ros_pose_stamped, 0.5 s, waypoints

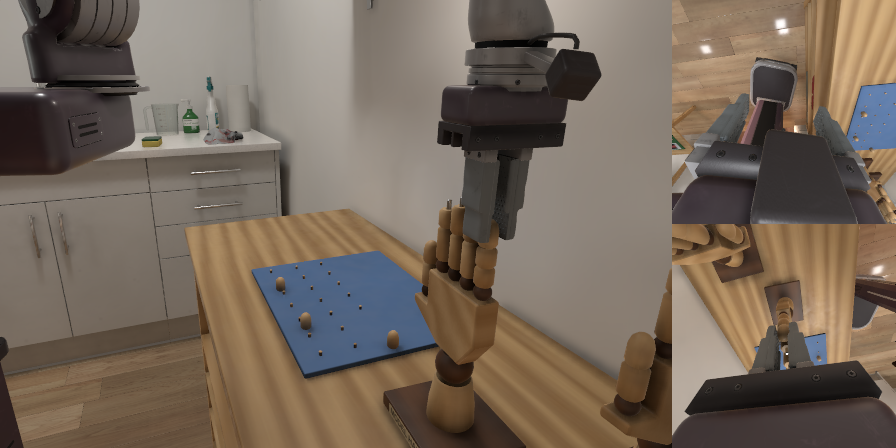R -173 -621 265, 0 1 -100, -24 97 1, 16. L 346 -48 276, 0 0 -100, 0 -100 0, 94. Base. Camera -555 -450 394, 95 -7 -31, -8 -100 0
right_pose: {position: {x: -0.1731, y: -0.6213, z: 0.2647}, orientation: {x: -0.121, y: 0.993, z: 0.003, w: 0.001}}
right_gripper: {position: 0.0165}
left_pose: {position: {x: 0.3456, y: -0.0482, z: 0.2763}, orientation: {x: -1.000, y: 0.000, z: -0.001, w: 0.000}}
left_gripper: {position: 0.0940}
base: {forward: 0.0000, left: 0.0000, turn_left: 0.000}

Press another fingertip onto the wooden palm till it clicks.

right_pose: {position: {x: -0.1717, y: -0.6204, z: 0.2758}, orientation: {x: -0.121, y: 0.993, z: 0.000, w: 0.004}}
right_gripper: {position: 0.0315}
left_pose: {position: {x: 0.3460, y: -0.0479, z: 0.2761}, orientation: {x: -1.000, y: 0.000, z: -0.001, w: 0.000}}
